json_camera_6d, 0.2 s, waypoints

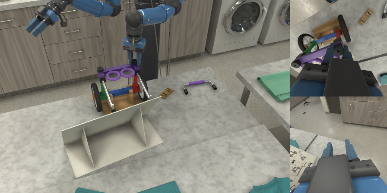R -505 -293 1265, -61 76 -20, -74 -46 49, 40. L -49 -169 1359, -1 73 68, 97 18 -18, 29. Base. Camera 1062, 0 -73 -68
{"right": {"position": [-0.505, -0.293, 1.265], "rotation": [-0.284, -0.451, -0.846, -0.739, -0.460, 0.492], "gripper": 0.040}, "left": {"position": [-0.049, -0.169, 1.359], "rotation": [0.257, -0.658, 0.708, 0.966, 0.179, -0.184], "gripper": 0.029}, "base": [0.000, 0.000, 0.000]}

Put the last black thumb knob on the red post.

{"right": {"position": [-0.505, -0.293, 1.265], "rotation": [-0.284, -0.450, -0.847, -0.739, -0.460, 0.492], "gripper": 0.040}, "left": {"position": [-0.049, -0.169, 1.359], "rotation": [0.257, -0.658, 0.708, 0.966, 0.179, -0.184], "gripper": 0.044}, "base": [0.000, 0.000, 0.000]}
